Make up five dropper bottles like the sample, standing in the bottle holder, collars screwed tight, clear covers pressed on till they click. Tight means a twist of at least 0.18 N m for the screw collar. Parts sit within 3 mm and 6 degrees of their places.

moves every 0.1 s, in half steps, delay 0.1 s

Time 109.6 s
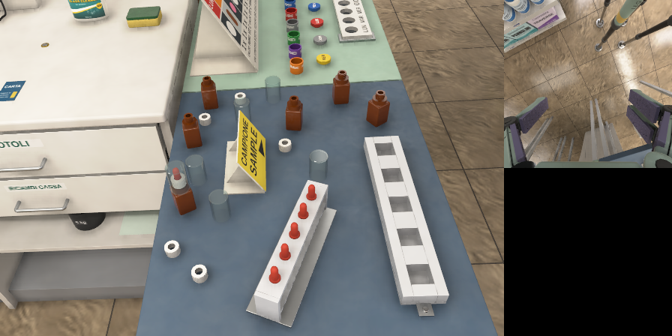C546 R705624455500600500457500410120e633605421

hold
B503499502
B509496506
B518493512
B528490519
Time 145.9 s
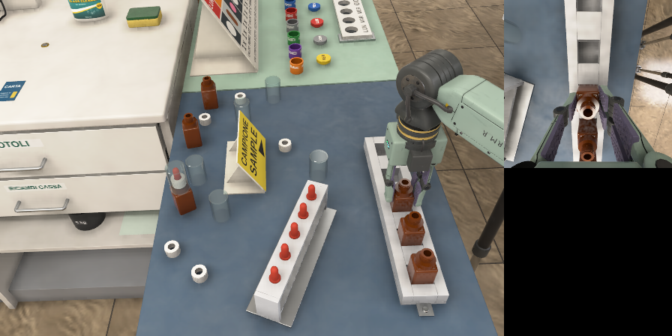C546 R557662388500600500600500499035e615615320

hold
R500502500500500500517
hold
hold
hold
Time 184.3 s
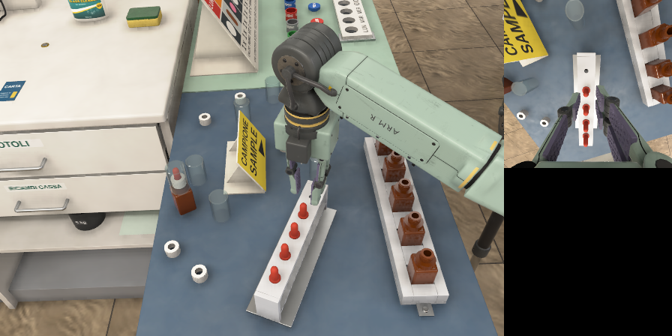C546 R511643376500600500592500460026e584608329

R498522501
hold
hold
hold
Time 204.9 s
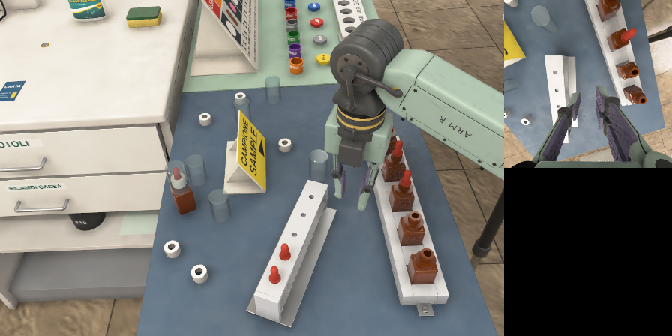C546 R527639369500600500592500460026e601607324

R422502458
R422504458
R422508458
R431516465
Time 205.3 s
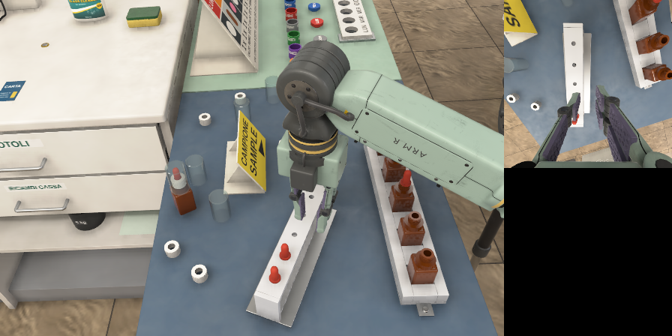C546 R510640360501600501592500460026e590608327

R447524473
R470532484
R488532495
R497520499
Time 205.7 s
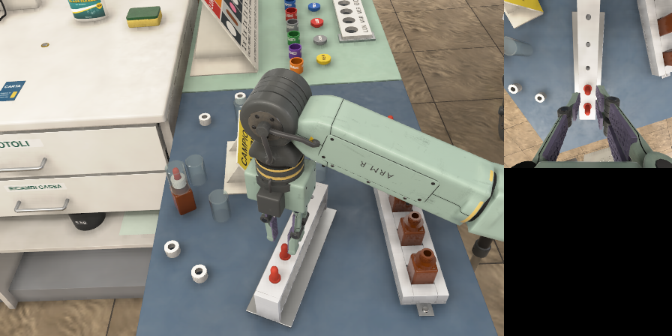C546 R501645355500600500592500460026e583610329

R500508500
hold
hold
R500506500
R501514502
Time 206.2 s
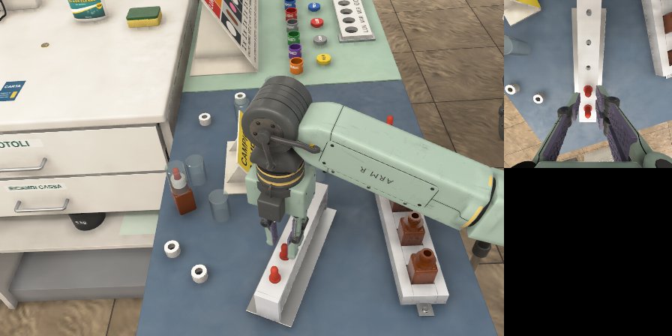C546 R501647355500600500592500460026e583612328

R501524502
R500530500
R500528500e505502497
R501520502e509492500
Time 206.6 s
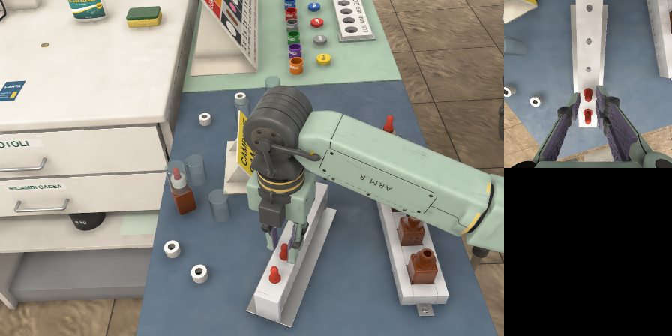C546 R501651355500600500592500460026e584614327

R501508502e504492500
hold
hold
hold
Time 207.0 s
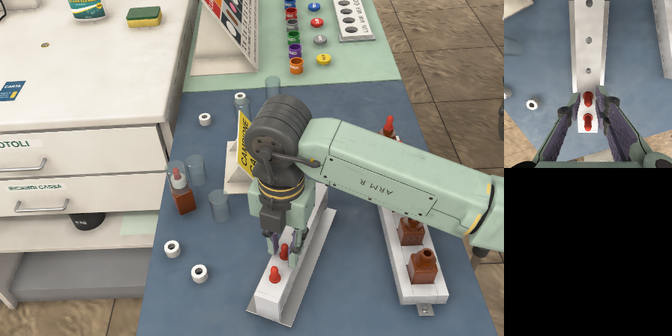C546 R501654355500600500592500460026e585613327

R500500500500500500482
hold
hold
hold
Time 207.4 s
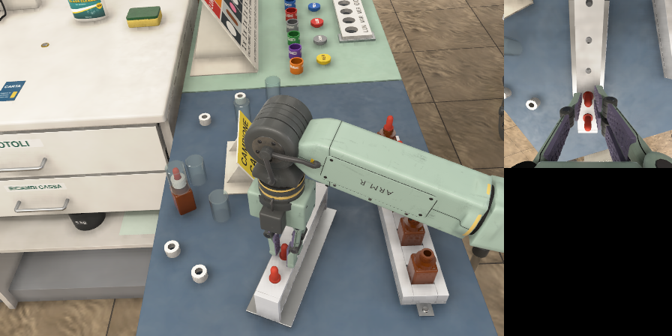C546 R501654355500600500592500460017e585613327

hold
hold
hold
R500500500500500500497
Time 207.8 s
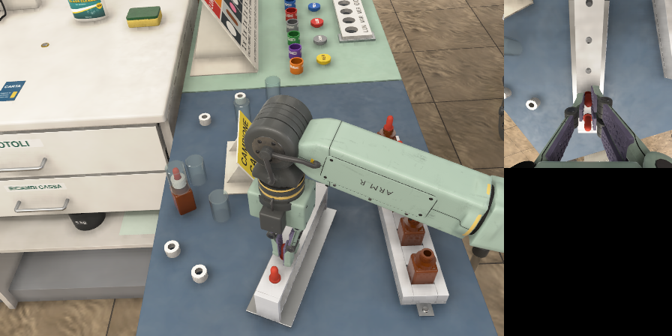C546 R501654355500600500592500460010e585613327

R500500500500500500497
R500500500500500500497
R500500500500500500497
hold
hold
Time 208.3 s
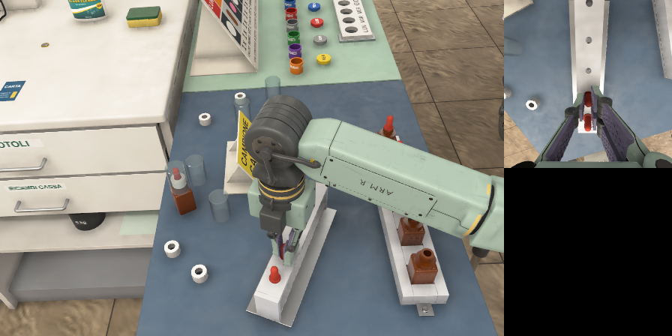C546 R501654355500600500592500460009e585613327

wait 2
R500486500
R501470502
R501454502
R503446501
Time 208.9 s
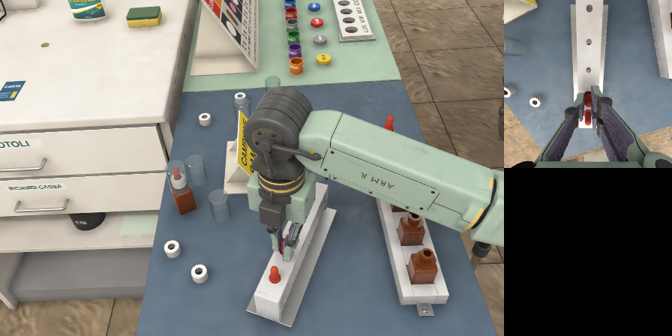C546 R501650355500600500592500460009e585611328

R500432500
R504426503
R521438507
R542458513
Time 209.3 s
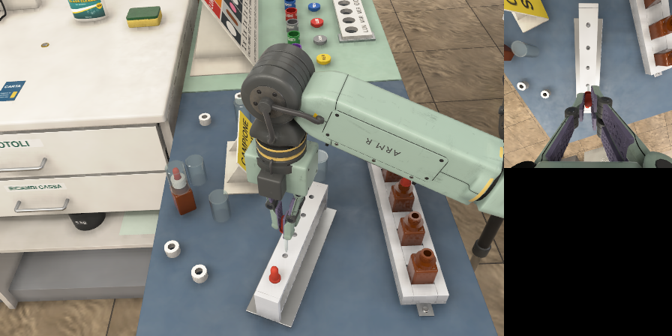C546 R502637356500600500592500460009e584604331

R560478513
R570496515
R576502518
R577500520
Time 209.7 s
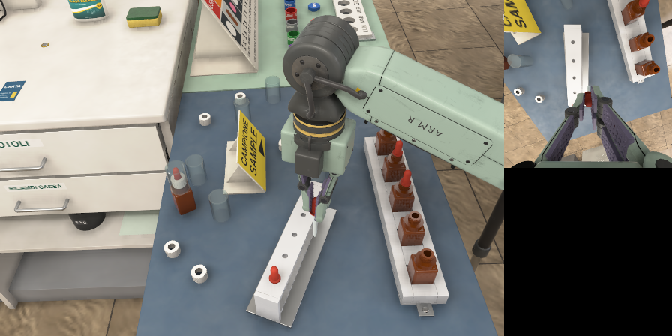C546 R516631359499600499592501460009e593602329

R579498521
R579496519e562498490
R579496517e564498493
R577494516
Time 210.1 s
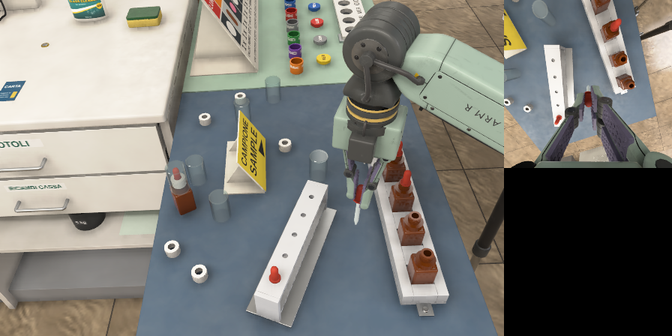C546 R533630364499600499592501460009e606602326

R573498518
R571500518
R567502514
R563502509e560496504
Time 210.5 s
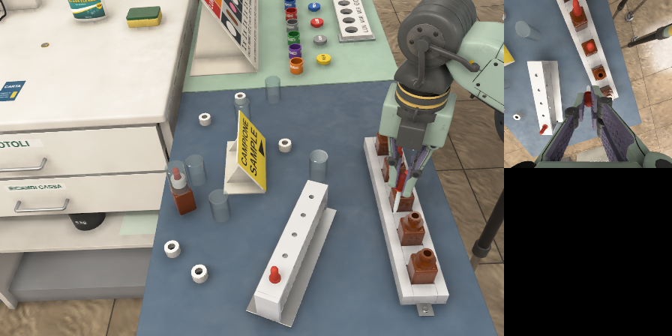C546 R549630368499600499592501460009e619603324

R544512507e556486510
R522518505e538490508
R507514501e517498503
hold
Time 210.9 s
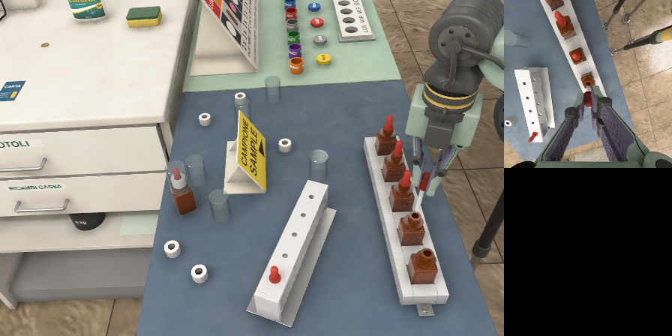C546 R556632369499600499592500460009e629602326

hold
hold
R498506501
R497512499
R497516499
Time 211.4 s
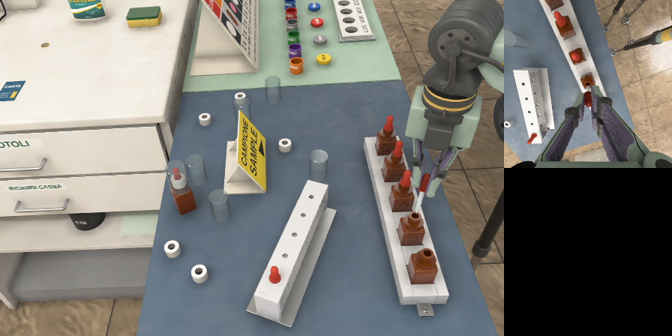C546 R556633369500600500592500460009e630602326

R500520500
R500524500
R502524499
R501522497
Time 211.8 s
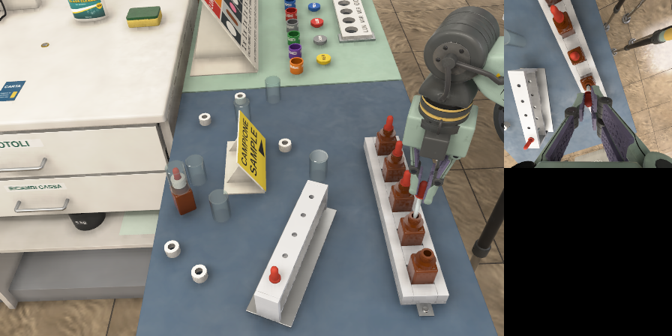C546 R556637369500600500592500460009e630604325

R501520497
R502516499
R501512502
hold
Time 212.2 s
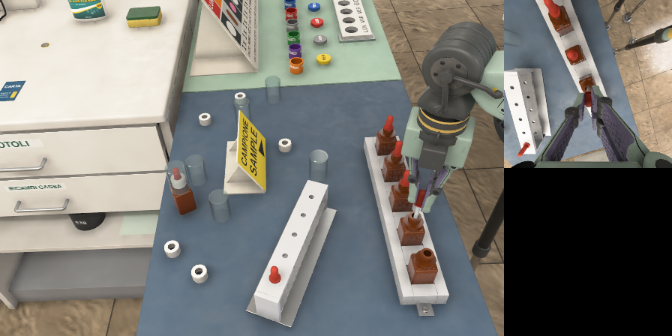C546 R556641369500600500592500460009e631607324

hold
hold
R502506499
R502512499
R498516501e504502498
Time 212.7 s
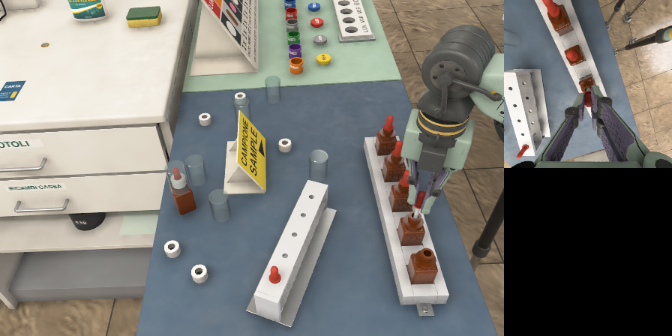C546 R557643369500600500592500460009e631607324

R496520502e502502499
R496522502
R498522501
R499518498
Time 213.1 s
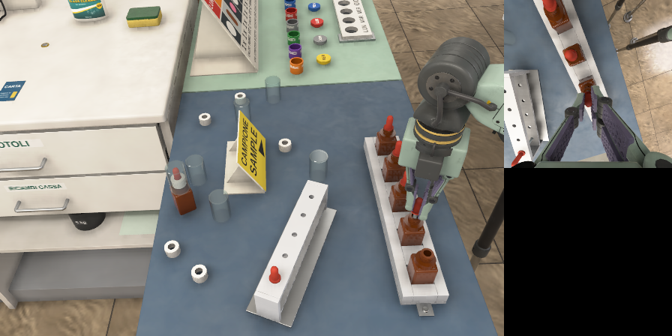C546 R556647369500600500592500460009e631608323

R501514497
hold
hold
hold
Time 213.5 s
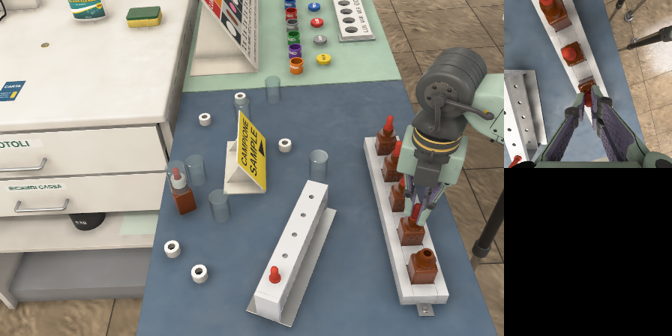C546 R556650369500600500592500460009e631610323

R500502500500500500516
hold
hold
hold
hold
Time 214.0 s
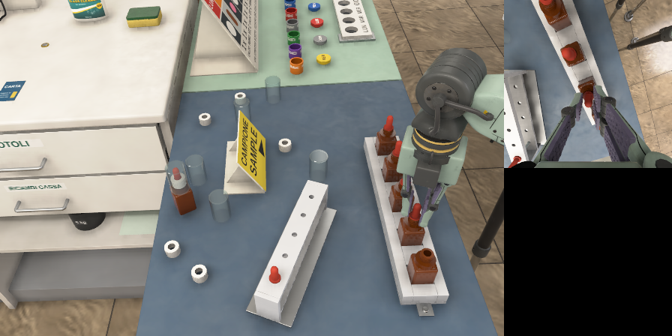C546 R556650369500600500592500460021e631610323

hold
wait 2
R500484500
R499468498
R496450497
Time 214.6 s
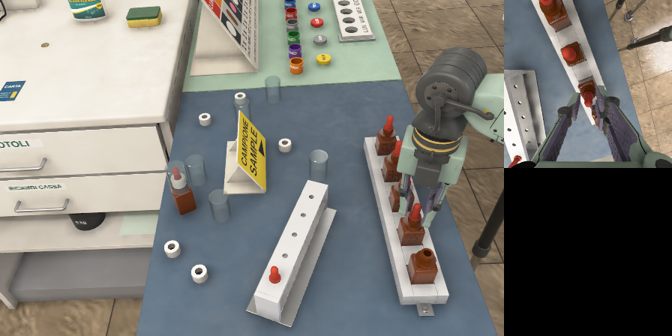C546 R556649369500600500592500460026e631610323

R491442495
R466462485e474476506
R437488475e453484501
R421502470e439490499
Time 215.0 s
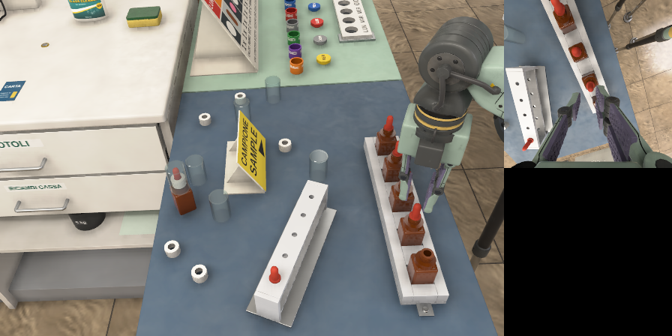C546 R553639367499600500592500460026e628605324

R418502469e438494501
R421502470e439496503
R420502468
R420502468
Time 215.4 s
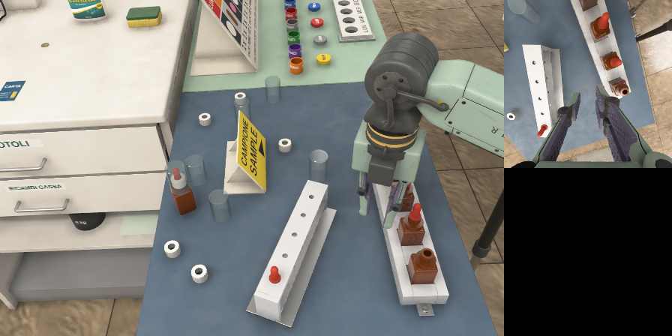C546 R538639361500600500592500460026e614603324

R418504469
R418504469
R418504469
R418502469
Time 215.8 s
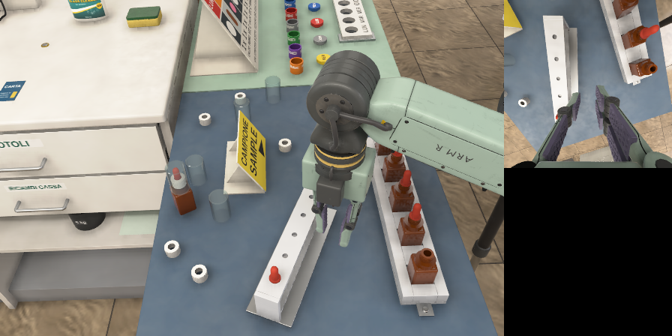C546 R518639353501600501592500460026e600604326

R418502469
R430512472
R444522476
R466532485
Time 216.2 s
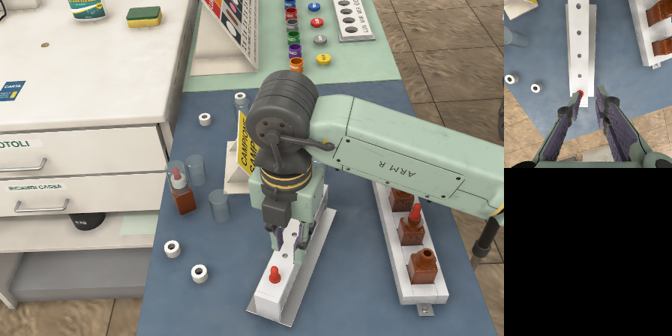C546 R502640347501600501592500460026e586605330

R487536495
R497524499
hold
hold
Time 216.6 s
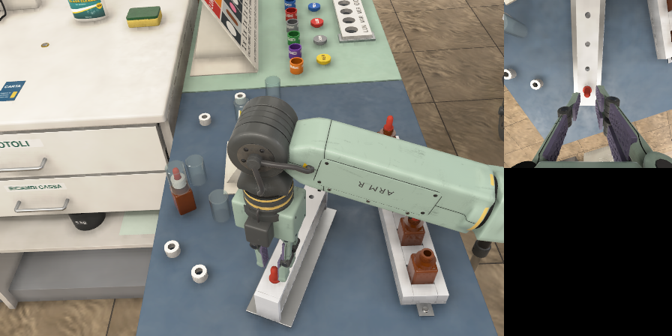C546 R497646345500600500592500460026e583608330

hold
R500506500
R500516500
R500526500
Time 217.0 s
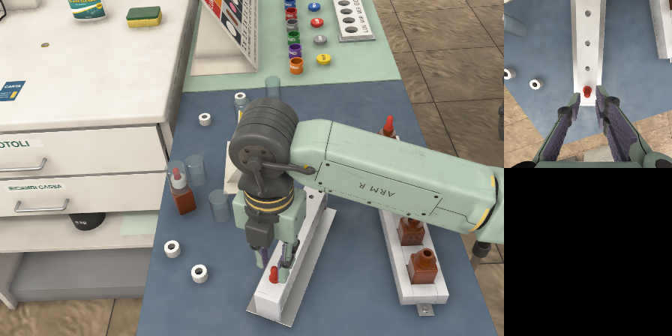C546 R497647345500600500592500460026e583608330

R499530503
R499526503
R498520501
hold
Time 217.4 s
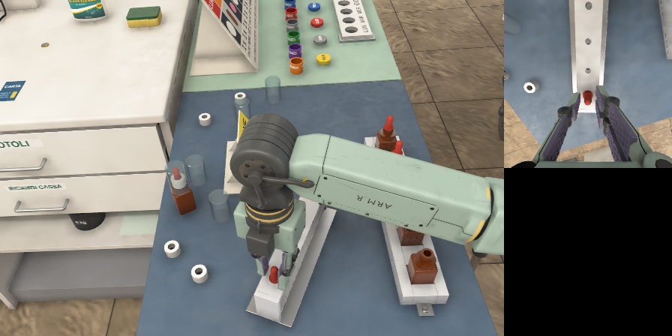C546 R497653345500600500592500460026e584611328

R500504500
R500500500500500500482
R500500500
hold
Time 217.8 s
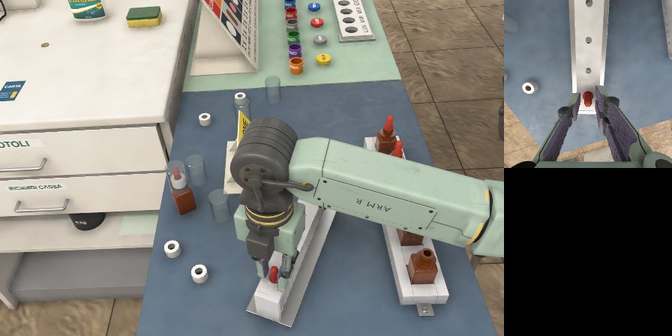C546 R497654345500600500592500460022e584612328

hold
hold
hold
R500500500500500500497
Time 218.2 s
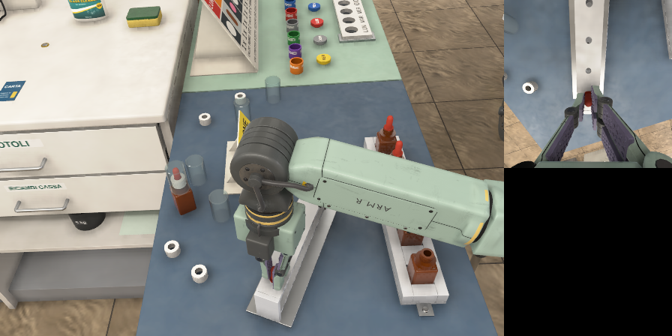C546 R497654345500600500592500460010e584612328

R500500500500500500497
R500500500500500500497
R500500500500500500497
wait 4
R501486502
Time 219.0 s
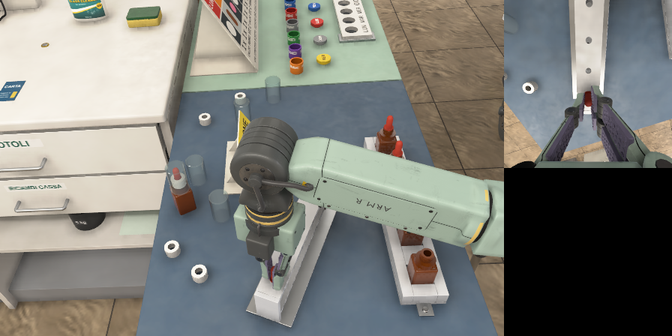C546 R497654345500600500592500460009e584612328

R503468501
R502452499
R500438500
R500426500
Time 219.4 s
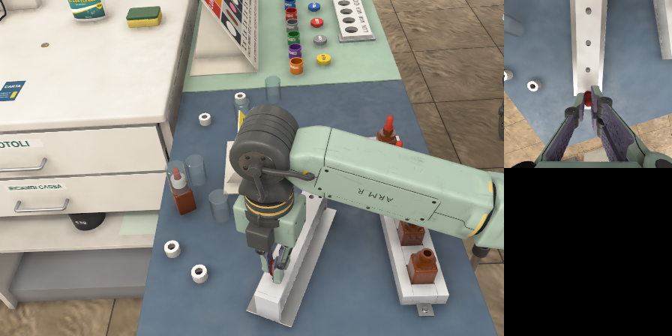C546 R497648345500600500592500460009e583609329

R504424500
R525442501
R547462501
R567484500e563486483
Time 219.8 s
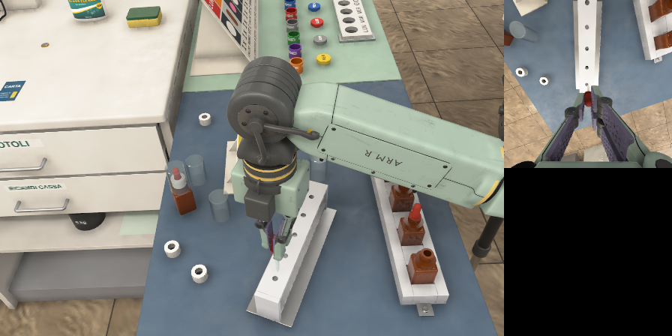C546 R499633345500600500592500460009e583602332

R577498502
R580502505
R579500506
R580498508
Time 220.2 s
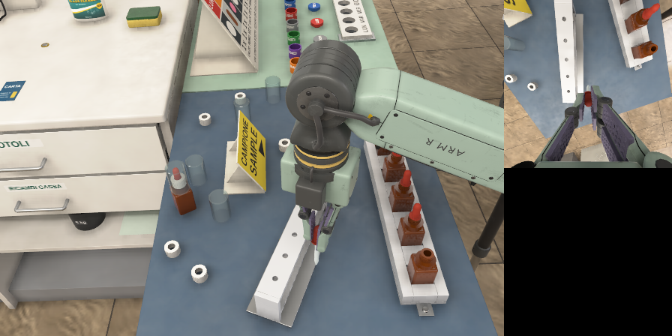C546 R515631346499600499592501460009e598600328

R580498510
R584498508
R584500503
R583500502e576508496
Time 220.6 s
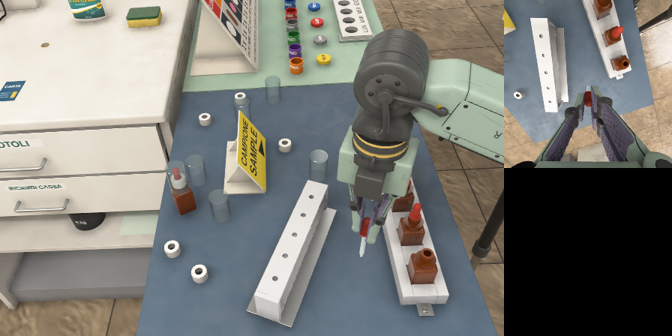C546 R532630348499600499592501460009e614601325

R580498503e572508501
R575498503e572502507
R566502503e569496513
R546512502e555492513
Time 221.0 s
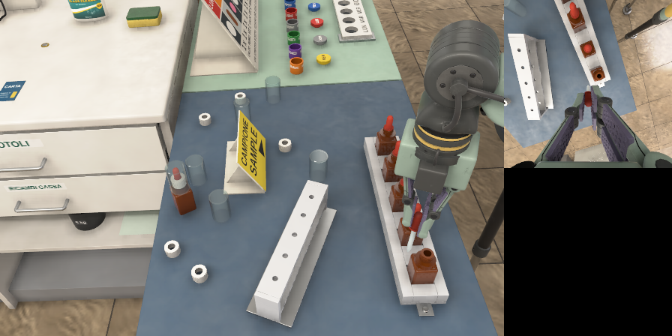C546 R550630349499600499592501460009e631603326

R525520501e535498507
R509516500e514500502
hold
R500500500
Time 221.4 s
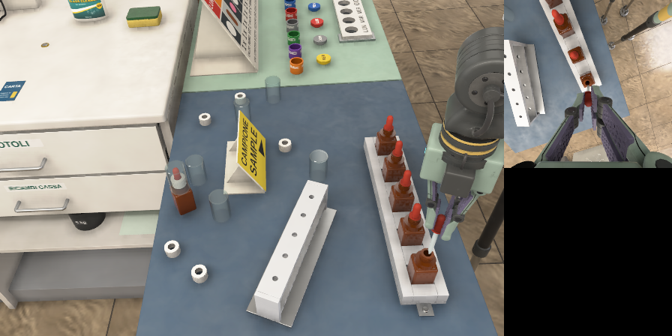C546 R556633349499600500592500460009e639602328

hold
hold
R499504503
R499508507
R499514507
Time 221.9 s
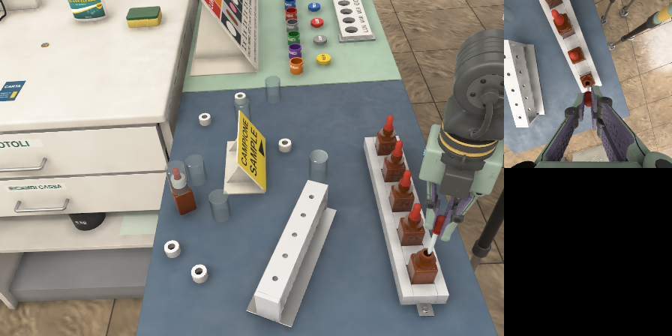C546 R556633350500600500592500460009e639602327

R500518504
R501522502
R500524500
R500526500
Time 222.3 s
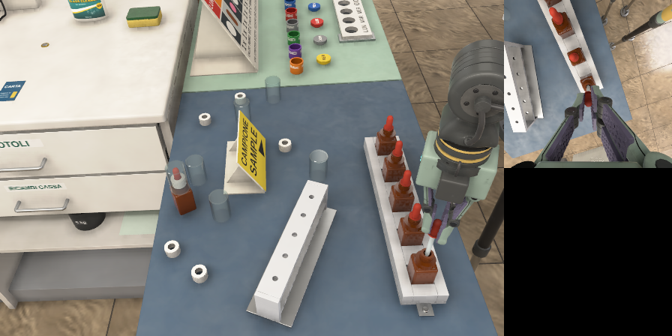C546 R556638350500600500592500460009e639604327

R500524500
R502516499
R503510501
R501506502
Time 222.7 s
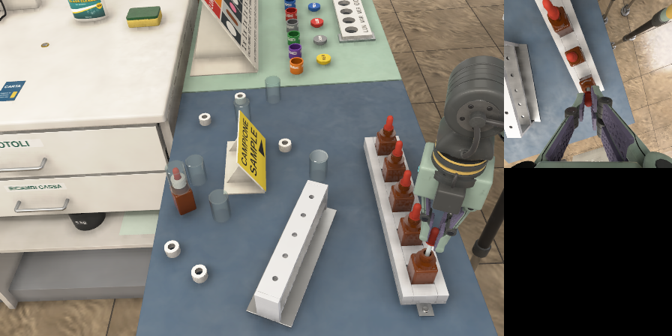C546 R557642350500600500592500460009e640606326

R500502500
hold
hold
R500504500
R500510500
